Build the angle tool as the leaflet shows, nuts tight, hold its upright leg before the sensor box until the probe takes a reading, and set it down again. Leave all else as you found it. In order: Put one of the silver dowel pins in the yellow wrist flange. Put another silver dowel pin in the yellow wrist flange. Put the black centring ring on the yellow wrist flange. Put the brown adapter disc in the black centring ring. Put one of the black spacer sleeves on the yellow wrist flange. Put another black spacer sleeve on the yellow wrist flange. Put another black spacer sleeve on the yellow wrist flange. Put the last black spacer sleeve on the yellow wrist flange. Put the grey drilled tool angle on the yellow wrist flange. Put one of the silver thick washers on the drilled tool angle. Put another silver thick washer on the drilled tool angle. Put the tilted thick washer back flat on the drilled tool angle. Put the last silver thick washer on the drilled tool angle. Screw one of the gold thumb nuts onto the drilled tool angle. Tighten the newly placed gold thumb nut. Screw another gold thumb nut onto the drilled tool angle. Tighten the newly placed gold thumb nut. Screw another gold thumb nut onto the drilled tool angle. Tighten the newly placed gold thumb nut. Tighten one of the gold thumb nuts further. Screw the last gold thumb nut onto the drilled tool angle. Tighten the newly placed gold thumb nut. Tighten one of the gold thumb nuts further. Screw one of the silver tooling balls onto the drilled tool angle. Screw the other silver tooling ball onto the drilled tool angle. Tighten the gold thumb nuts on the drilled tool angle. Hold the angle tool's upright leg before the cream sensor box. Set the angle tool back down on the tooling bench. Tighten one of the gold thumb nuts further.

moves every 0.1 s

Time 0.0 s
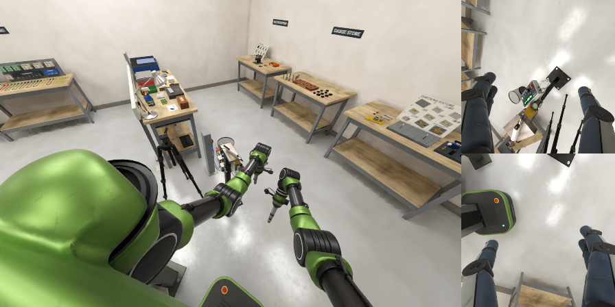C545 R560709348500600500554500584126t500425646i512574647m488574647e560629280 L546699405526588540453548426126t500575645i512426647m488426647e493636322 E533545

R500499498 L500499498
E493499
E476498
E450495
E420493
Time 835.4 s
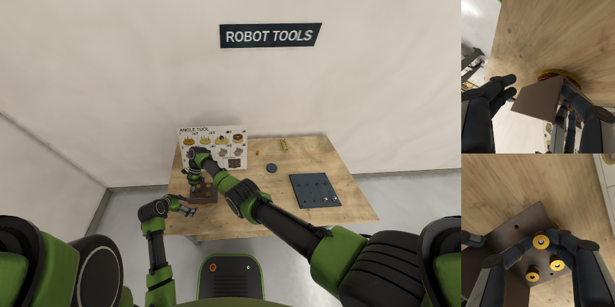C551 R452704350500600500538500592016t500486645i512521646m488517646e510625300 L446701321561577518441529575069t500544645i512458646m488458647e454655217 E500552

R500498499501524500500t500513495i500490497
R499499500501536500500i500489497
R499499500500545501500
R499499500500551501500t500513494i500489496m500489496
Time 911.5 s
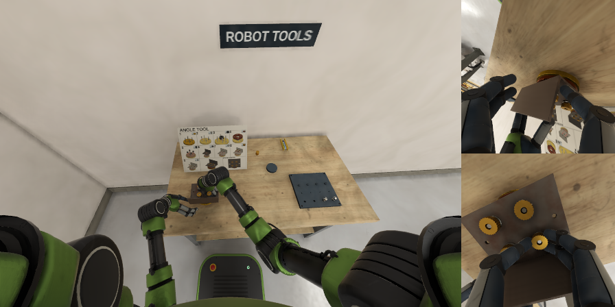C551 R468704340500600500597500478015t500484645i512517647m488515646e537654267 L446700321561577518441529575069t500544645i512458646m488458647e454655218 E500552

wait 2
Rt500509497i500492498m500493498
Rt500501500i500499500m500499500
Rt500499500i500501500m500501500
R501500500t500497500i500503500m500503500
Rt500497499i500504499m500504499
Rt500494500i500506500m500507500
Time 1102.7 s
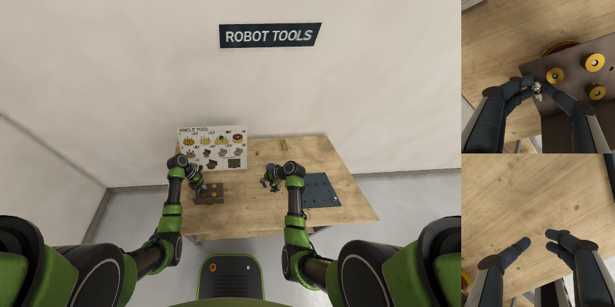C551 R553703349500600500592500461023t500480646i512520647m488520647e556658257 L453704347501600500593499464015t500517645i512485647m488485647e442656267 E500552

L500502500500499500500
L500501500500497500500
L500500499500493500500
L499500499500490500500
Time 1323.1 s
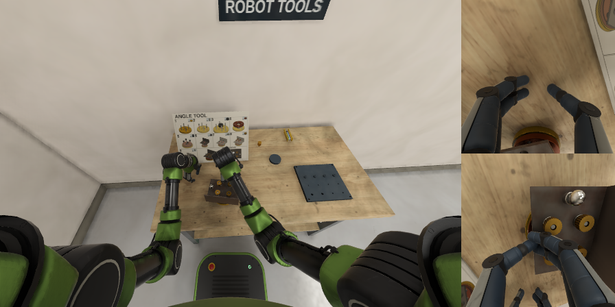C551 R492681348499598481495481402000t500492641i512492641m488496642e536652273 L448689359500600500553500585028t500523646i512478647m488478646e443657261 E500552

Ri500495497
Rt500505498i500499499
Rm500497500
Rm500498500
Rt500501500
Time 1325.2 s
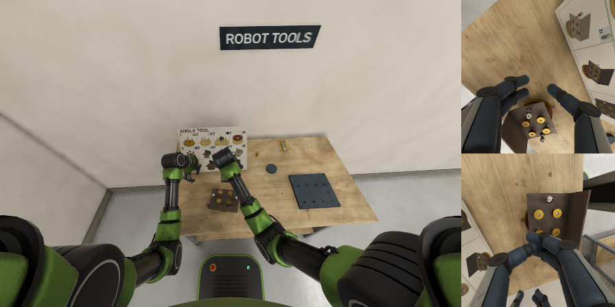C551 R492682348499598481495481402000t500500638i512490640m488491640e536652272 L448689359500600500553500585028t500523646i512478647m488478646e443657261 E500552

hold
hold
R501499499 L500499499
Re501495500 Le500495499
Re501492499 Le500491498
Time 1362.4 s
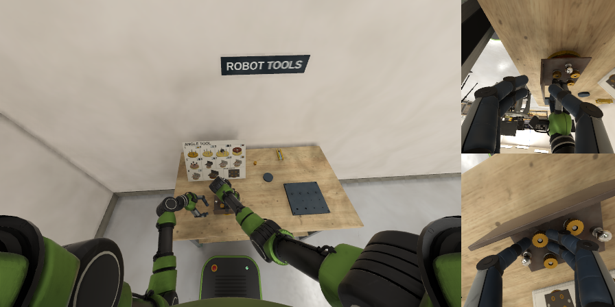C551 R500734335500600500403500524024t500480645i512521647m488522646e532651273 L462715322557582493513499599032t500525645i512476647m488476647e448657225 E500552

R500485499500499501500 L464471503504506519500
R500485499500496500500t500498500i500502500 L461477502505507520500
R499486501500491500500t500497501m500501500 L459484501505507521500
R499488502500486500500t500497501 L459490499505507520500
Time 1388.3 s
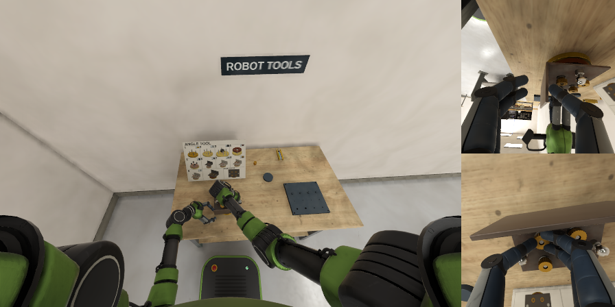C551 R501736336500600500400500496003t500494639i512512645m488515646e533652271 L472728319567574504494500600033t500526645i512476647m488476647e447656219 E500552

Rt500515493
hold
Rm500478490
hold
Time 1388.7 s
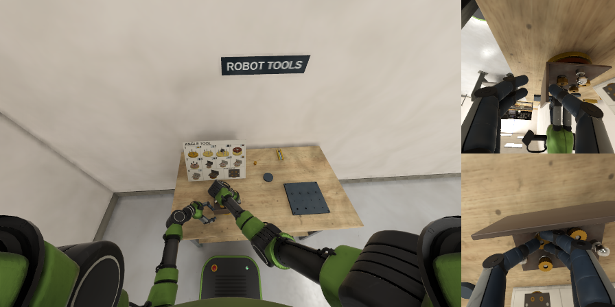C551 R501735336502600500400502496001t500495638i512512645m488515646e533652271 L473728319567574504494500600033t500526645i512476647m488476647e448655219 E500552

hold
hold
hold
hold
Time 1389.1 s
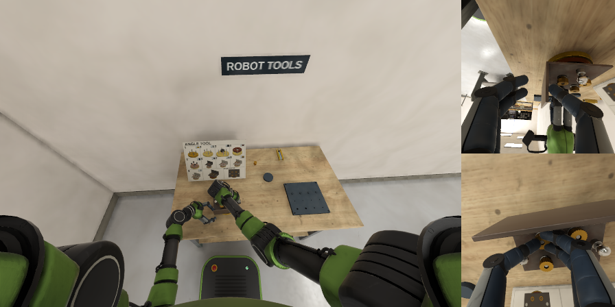C551 R500735336502600500400502496001t500496638i512511645m488516646e533652271 L473728319567574504494500600033t500526645i512476647m488476647e447655219 E500552

hold
hold
Rt500511496
Rt500503501i500495498m500474490
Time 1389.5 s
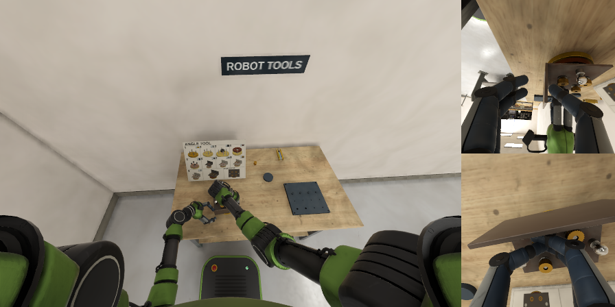C551 R500736336501600501400501496000t500507632i512497638m488514646e533652271 L473728319567574504494500600032t500525645i512476647m488476647e447655219 E500552

Rt500499504i500499501m500479492
R504502499t500494506i500503503m500484494
R504500499t500482509i500515505m500496497
R503499499t500471512i500524507m500506500
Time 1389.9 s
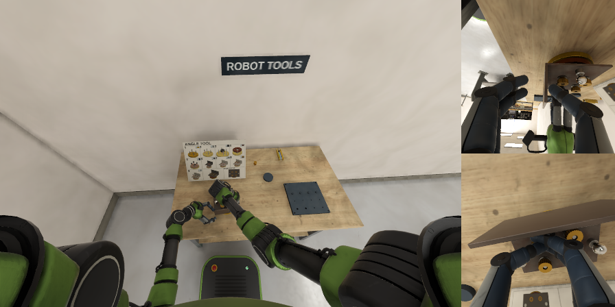C551 R500735336499600500400499496000t500507634i512497640m488515647e533652271 L473728319567574504494500600032t500525645i512476647m488476647e447655219 E500552

Rt500469512i500526507m500508500
R501499499t500465512i500531507m500507500
R500500499t500461512i500534507m500505500
Rt500458511i500538506
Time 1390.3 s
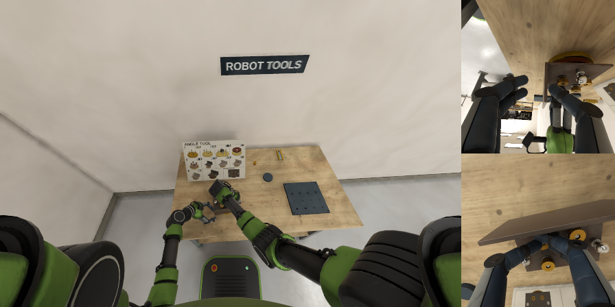C551 R500734336500600500400500496008t500491640i512507642m488524647e533653270 L472728319567574504494500600032t500525645i512476647m488476647e447655219 E500552

Rt500465507i500536505m500500499
Rt500501500i500504500m500498500
Rt500513499i500490500
Rt500515498i500486499
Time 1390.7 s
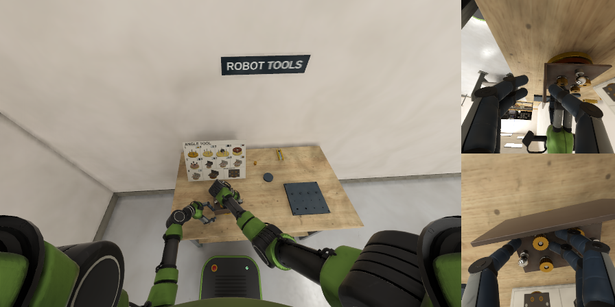C551 R501735335500600500400500496043t500468647i512532647m488524647e534652270 L473728318567574504494500600032t500525645i512476647m488476647e447655218 E500552

hold
hold
Ri500498500
hold
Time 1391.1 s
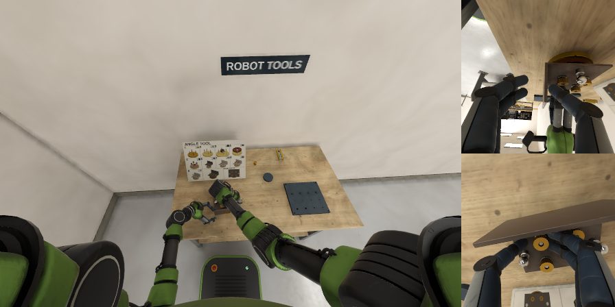C551 R500735335500600500400500496031t500475645i512523646m488524647e533652270 L473728318567574504494500600032t500525645i512476647m488476647e447655219 E500552

hold
R501498499 L497496499
R501496499 L493492499
R501493499 L486485500
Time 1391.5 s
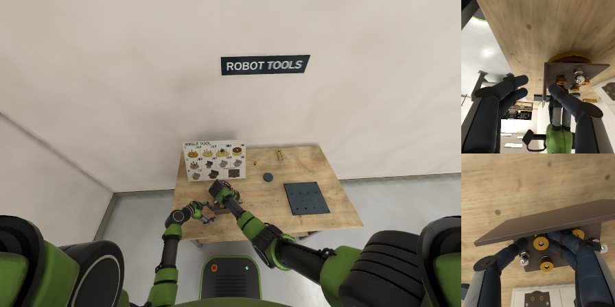C551 R500734335500600500400500496031t500475645i512523647m488524647e534652270 L471727318567574504494500600032t500525645i512476647m488476647e448655218 E500552

R501490499 L480479501
R501487500 L473472501500501503500
R501486500 L469468500501503506500
R500486501500498500500 L468468499501506512500
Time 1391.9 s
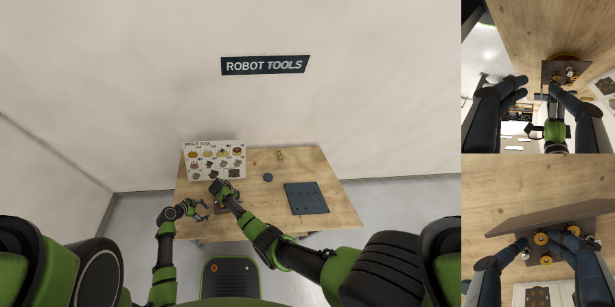C551 R501731336500600500400500496031t500475645i512523647m488523647e534653269 L463718319564576504495499600032t500525645i512476647m488476647e450655218 E500552

R499488502500495500500 L469471498502509516500
R497490504500490500500 L469476499502511520500
R495493506500486500500 L469480500503511520500
R495496505500487500500 L476487501502508515500
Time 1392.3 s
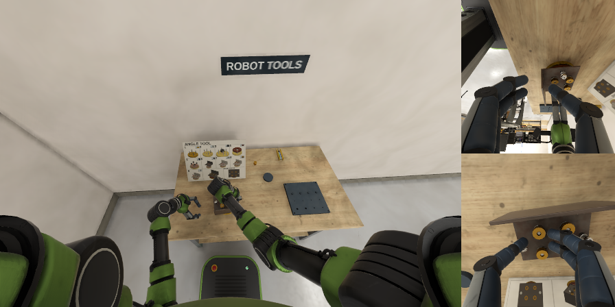C551 R499728337500600500401500486031t500475645i512523647m488523647e534653269 L452711319548588500507497600032t500525645i512476647m488476647e452655219 E500552

R497498503
L495497500
hold
hold
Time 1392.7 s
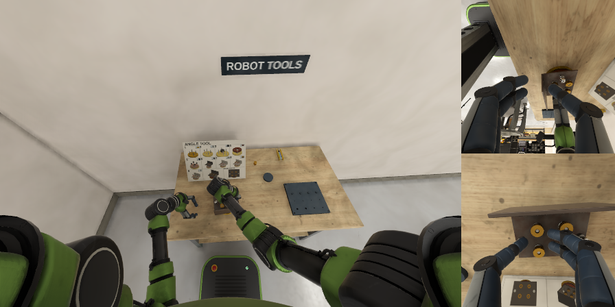C551 R499728338500600500402500481031t500475645i512523647m488523647e534653269 L450710319544590499510497599032t500525645i512476647m488476647e452656220 E500552

hold
R499499501500494500500t500492500i500509500m500508500 L489497501501504507500
R497499503500487500500t500483500i500517500m500517500 L476495503502507513500
R495499504500481500500t500476500i500524500m500524500 L465493505503510519500
R494498505500479500500t500474500i500527500m500527500 L462493506503511521500
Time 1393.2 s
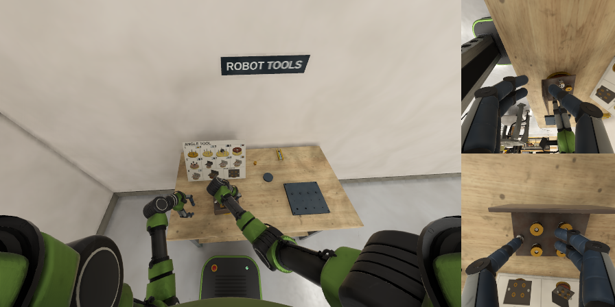C551 R498727339500600499404500471061t500460646i512538647m488538647e534653268 L444709320534594498516496599032t500525645i512476647m488476647e451656222 E500552

R494498506500479500500t500476500i500525500m500524500 L461493506503511521500
R494497506501479500500m500516499 L462493506503511521500
R495498506501479501500i500508499 L466495505503510519500
R495498505501478501500 L472496503502509516500
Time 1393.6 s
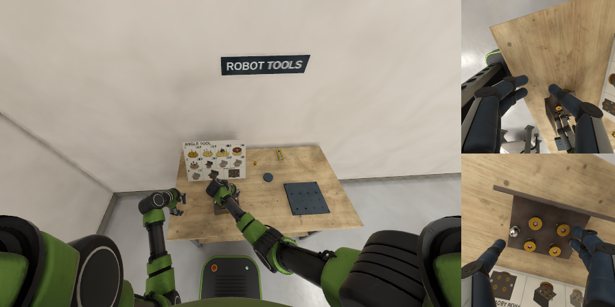C551 R496727341500600500414500450107t500437646i512562647m488561647e535654267 L431707322512599499528498596032t500525645i512476647m488476647e451657225 E500552

R495498505500478500500 L479496502502506512500
R494498505500478500500 L485496502502504508500
R493499503500479500500 L491497501501502505500
R493501501501480500500 L495498500
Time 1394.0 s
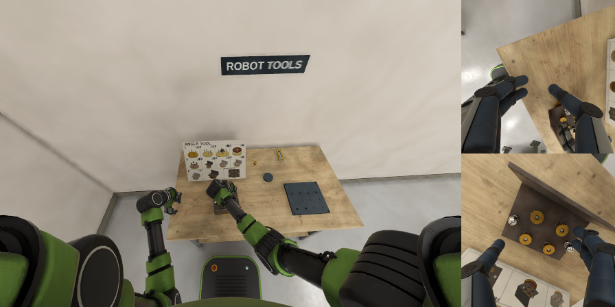C551 R494727343500600499428500430109t500436646i512563647m488562647e536654266 L425706323501600500534499594032t500525645i512476647m488476647e451657226 E500552

R494502499501484500500
R495502498501488500500
R497501498500493501500
hold
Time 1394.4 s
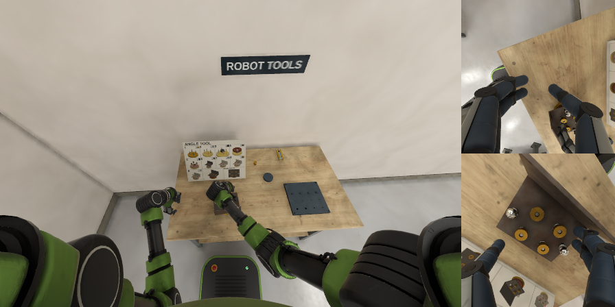C551 R492727342500600500440500420109t500436646i512563647m488562647e536655264 L424706323500600500534500594032t500525645i512476647m488476647e451657226 E500552

R500500498
hold
hold
R500500499t500502500i500498500m500498500
R500502499500501500500t500509501i500493501m500493501
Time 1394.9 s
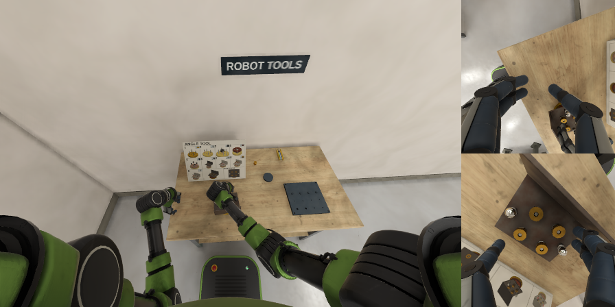C551 R492728342500600500441499420107t500438646i512562647m488561647e537655264 L424706323500600500534500594032t500525645i512476647m488476647e451657226 E500552

R500505499t500503501i500497501m500497501
R500508500t500499500i500501500m500501500
R501512499i500502499
R501514499t500498499
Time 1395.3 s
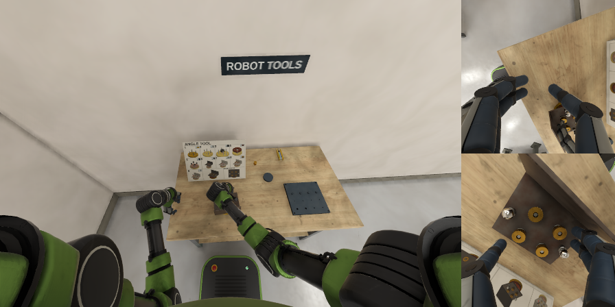C551 R492730342500600499440499420104t500439646i512560647m488560647e536654265 L424706323500600500534500594032t500525645i512476647m488476647e451657226 E500552

R502515499
R501515499
R501513499
R501510499
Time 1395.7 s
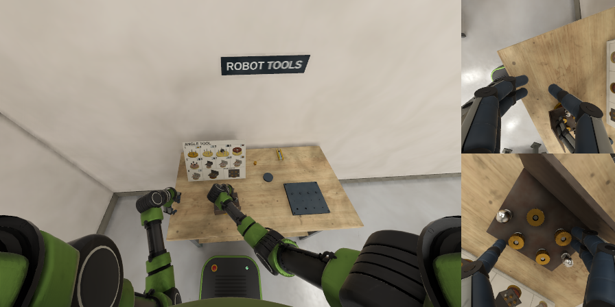C551 R492735342500600499440499420105t500438646i512560646m488561647e535654266 L424706323500600500534500594032t500525645i512476647m488476647e451657226 E500552

R501507499
hold
R501502499
hold
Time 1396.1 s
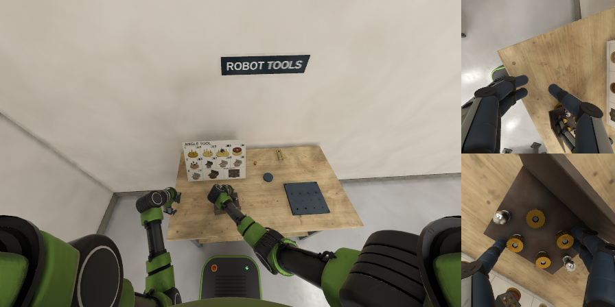C551 R492737342500600499440499420105t500438646i512560646m488561647e535654266 L424706323500600500534500594032t500525645i512476647m488476647e451657226 E500552

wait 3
Rt500505500i500494500m500496500
R501500499500501500500
Rt500505500i500494500m500496500
Rt500505500i500499501m500496500
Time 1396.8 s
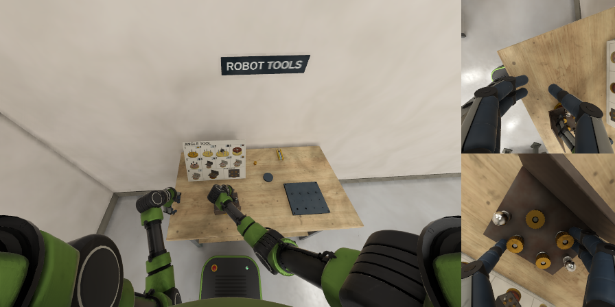C551 R492737342500600499439499420097t500443645i512556646m488558647e535654266 L424706323500600500534500594032t500525645i512476647m488476647e451657226 E500552

Rt500501500i500498501m500499500
Rt500507501i500493501m500495501
Rt500515501i500485501m500488501
Rt500525499i500479500m500480501
Rt500526499i500478500m500480501
Rt500527498i500477499m500479500
Rt500525498i500478499
Rt500524499i500479499m500480500
Rt500522499i500480499m500482500
Rt500520500i500482500m500484501
Rt500518500i500484500m500486500
R500498499t500516500i500485500m500487500
R500497499m500487501
Rt500515501i500486501m500488501
R500496499t500515501i500487501
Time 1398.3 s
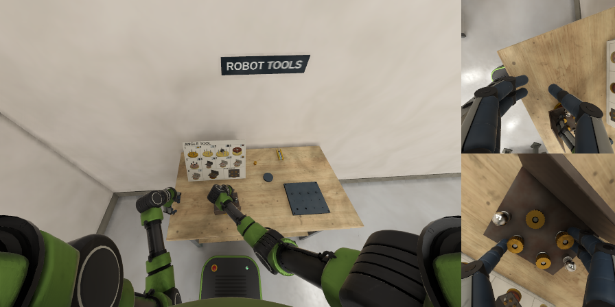C551 R492737342500600499439499421092t500446645i512554646m488556647e535654266 L424706323500600500534500594032t500525645i512476647m488476647e451657226 E500552

R500494499t500514501m500489501
R500493500t500517500i500486500m500487501
R500492500t500520500i500483500m500485501
R500491500t500523499i500482499m500483500
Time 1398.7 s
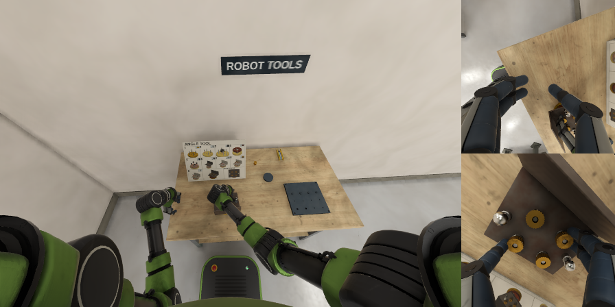C551 R492736342500600499439499421092t500446646i512554647m488555647e535654266 L424706323500600500534500594032t500525645i512476647m488476647e451657226 E500552

R499490499
R499489499t500523499i500481499m500482500
Rt500522499m500483500
R499491500t500521500i500483500m500484501
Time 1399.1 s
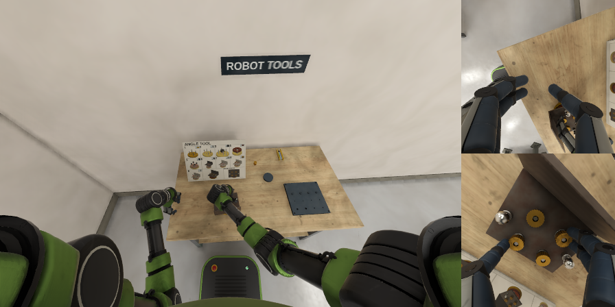C551 R492735342500600500439500421091t500446645i512553647m488555647e535654265 L424706323500600500534500594032t500525645i512476647m488476647e451657226 E500552

Rm500485500
Rt500520500i500484500
Ri500483500
Rt500521499m500484500
Ri500482500
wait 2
Rt500510500i500491500m500492500
Rt500500501i500500499m500499500
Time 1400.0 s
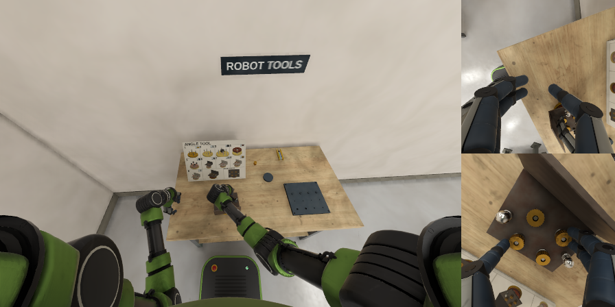C551 R492735342500600500439500421092t500445645i512554647m488555647e535654265 L424706323500600500534500594032t500525645i512476647m488476647e451657226 E500552

Rt500499500i500502500m500502500
R499496499t500498500i500502500m500503500
Rt500496500i500503501m500505500
Rt500494500i500504500m500503500
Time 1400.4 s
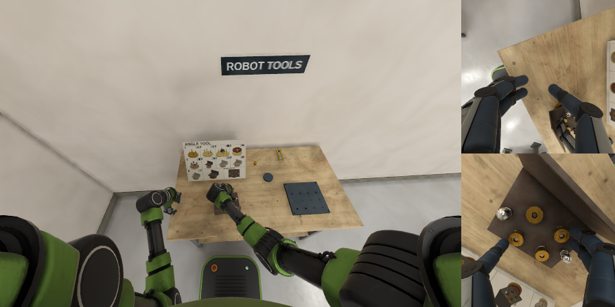C551 R491733343500600500439500421099t500443646i512558647m488559647e535654266 L424706323500600500534500594032t500525645i512476647m488476647e451657227 E500552

hold
hold
hold
hold
hold
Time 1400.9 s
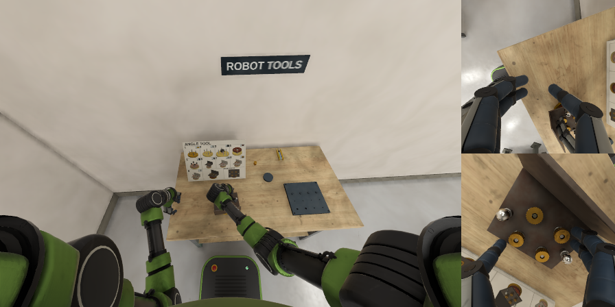C551 R491734342500600499439499421103t500439646i512560646m488559647e535654266 L424706323500600500534500594032t500525645i512476647m488476647e451657226 E500552

hold
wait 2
R501499499501497500500m500501499
R500499499501494500500
R500500499500492500500
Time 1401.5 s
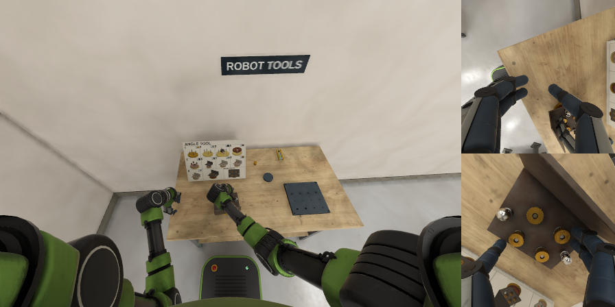C551 R491734342500600500441500419104t500439646i512560646m488560647e535654265 L424706323500600500534500594032t500525645i512476647m488476647e451657226 E500552

R499501500500492500500
R499502501500494500500
R500504501
R500506500
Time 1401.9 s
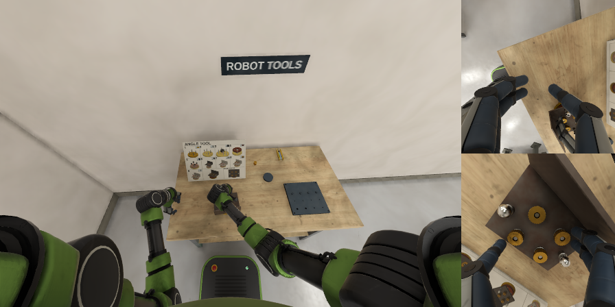C551 R491734343500600500447500415104t500439646i512560646m488560646e536654265 L424706323500600500534500594032t500525645i512476647m488476647e451657226 E500552

R501507499
R501506498
R501504499
hold
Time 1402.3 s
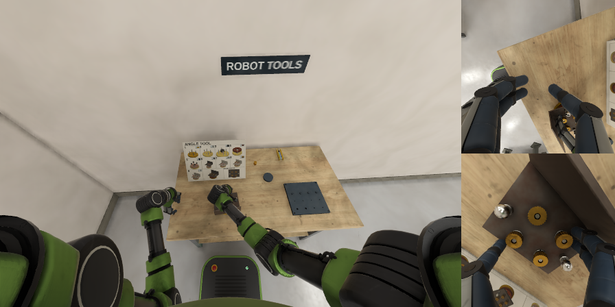C551 R491737343500600500447500415104t500439646i512560646m488560646e535654265 L424706323500600500534500594032t500525645i512476647m488476647e451657226 E500552

hold
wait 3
Rt500505500i500495500m500494500
hold
Ri500495500m500494500
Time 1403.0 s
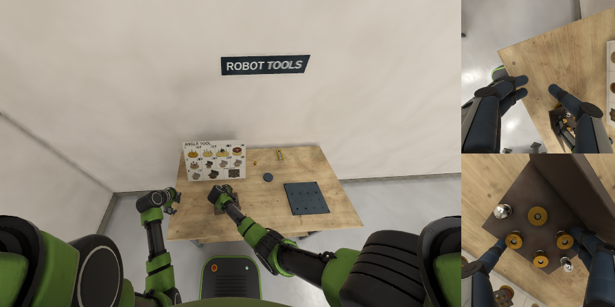C551 R491737343500600500447500415097t500442646i512556646m488557646e535654266 L424706323500600500534500594032t500525645i512476647m488476647e451657226 E500552

Rt500505500i500495500m500499500
Rt500502501i500497501m500497501
Rt500510501i500492501m500490501
Rt500519500i500485501m500483501
Rt500526498i500479500m500478500
hold
Rt500525498i500478499m500477499
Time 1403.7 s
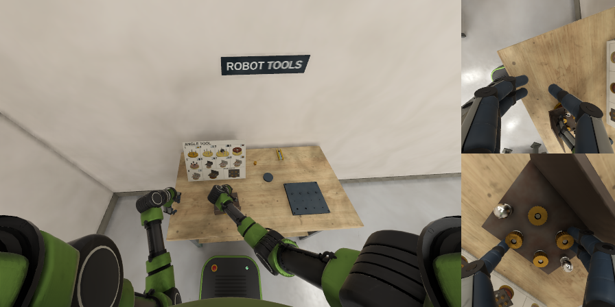C551 R491737343500600500448500415089t500448646i512554647m488555647e535654266 L424706323500600500534500594032t500525645i512476647m488476647e451657226 E500552

Rt500523499i500479500m500478500
Rt500521499i500481500m500480500
Rt500519499i500483500m500482500
Rt500517500i500484500m500483500
Rt500516500i500485500m500484500
Rt500516500i500486500m500485500
Rt500515500
Ri500487500
Rm500486500
Rt500515500
Rt500514501i500488501
Rm500487501
Rt500513501
R501500499500502500500t500515500i500487500m500486500
R501500499500504500500t500518500i500485500m500483500
R502500500500508500500t500520499i500483500m500482500
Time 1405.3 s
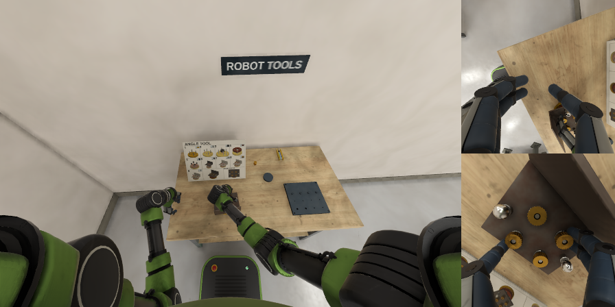C551 R491737343500600500447500415090t500446646i512553647m488554646e535654266 L424706323500600500534500594032t500525645i512476647m488476647e451657226 E500552

R502500500500511500500i500484500m500483500
R503500500500516500500t500519499m500484500
R503500500501519500500t500517500i500486500m500485500
R503499500501521500500t500515501i500487501m500487501
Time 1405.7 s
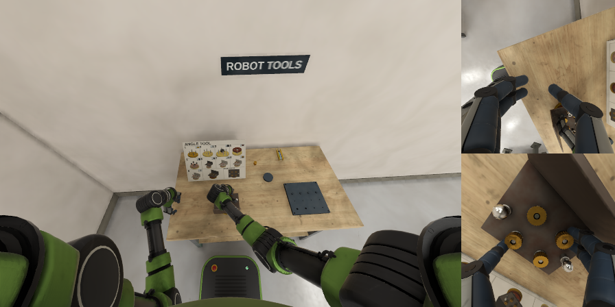C551 R491737343500600499436500423090t500447645i512554647m488554646e533653268 L424706323500600500534500594032t500525645i512476647m488476647e450657227 E500552

R502499499501521500500t500501500i500497500m500498500
R502499499500520500500m500497500
R501499499500517500500t500503500i500496500
R501499499500514500500t500505501m500496501
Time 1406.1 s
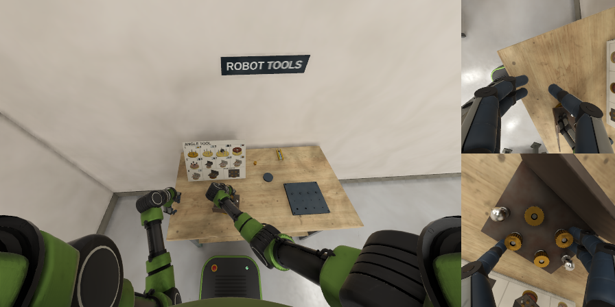C551 R492737343500600500424500436093t500444645i512556646m488553646e531652270 L424706323500600500534500594032t500525645i512476647m488476647e451657226 E500552

R502499498500511500500t500506501i500492501m500498501
Rt500507501i500491501m500500501
Rm500501500
Ri500495500
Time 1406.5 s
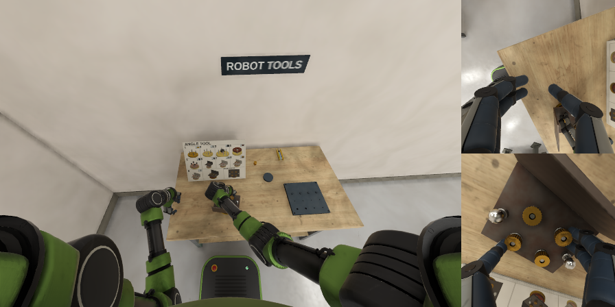C551 R492737343500600500417500444090t500445645i512554646m488551647e531651271 L424706323500600500534500594032t500525645i512476647m488476647e451657226 E500552

Ri500496500
hold
hold
Rt500495500i500503500m500509500
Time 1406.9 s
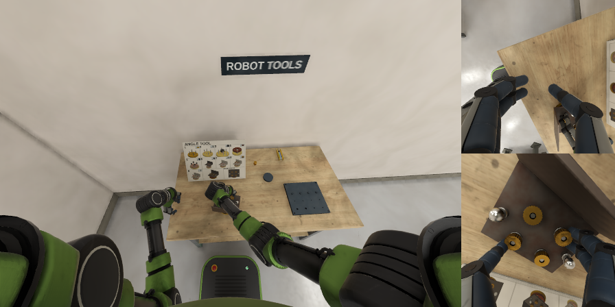C551 R492737343500600500417500444089t500446645i512553646m488551647e531651271 L424706323500600500534500594032t500525645i512476647m488476647e451657226 E500552

Rt500492500i500506500
Rt500489499i500508500
Rt500495499i500503500
Rt500501500i500499500
Rt500504500
Rt500504501
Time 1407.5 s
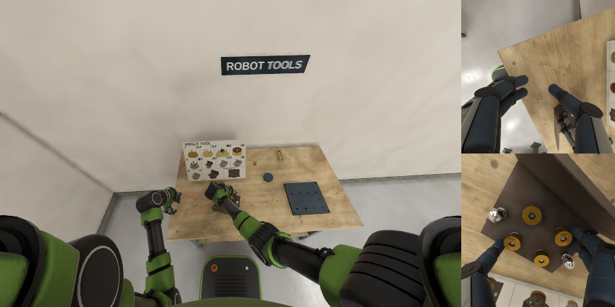C551 R492737343500600500417500445102t500440645i512558646m488560647e530651271 L424706323500600500534500594032t500525645i512476647m488476647e451657226 E500552

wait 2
R500500499500498500500t500501500
R500500499500495500500t500502500
R500500498500490500500
R500499499500485500500t500502500
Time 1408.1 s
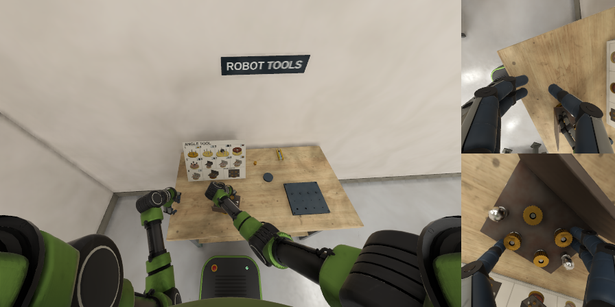C551 R492737343500600500419500441100t500441645i512558646m488560647e531651271 L424706323500600500534500594032t500525645i512476647m488476647e451657226 E500552

R499498499500481500500
R499498499500480500500
R500498498500481500500t500500499
R500499498501483500500t500499500
